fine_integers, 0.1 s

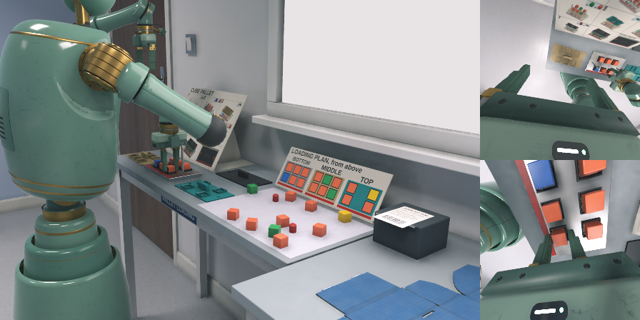R 352 -17 36, -1 0 -100, 100 0 -1, 31. L 424 324 358, 0 0 -100, 0 -100 0, 110. Base. Camera -283 -1366 441, 55 80 -25, 83 -56 0
35159,-1667,3564,-22126,-22206,87,3105,42413,32400,35826,31411,14,-11,11000,0,0,0

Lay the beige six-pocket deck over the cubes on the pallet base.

35143,-1737,5421,-22140,-22218,90,3105,42106,32057,34074,31405,-534,-19,7000,6,17,1
